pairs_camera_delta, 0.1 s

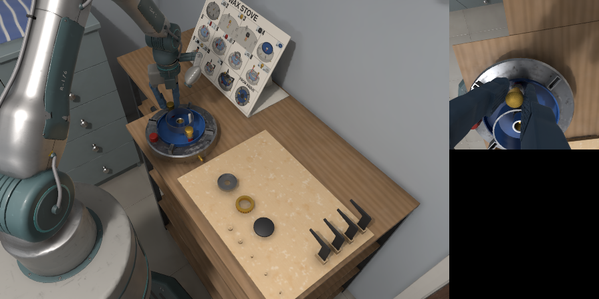R -162 -148 1136, 0 62 78, 99 -13 10, 23. Camera 893, -1 -62 -78

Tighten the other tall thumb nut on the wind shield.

position x=+1 y=+0 z=-1 rotation rx=-0.1 ry=+0.0 rz=+0.0 grip=+15
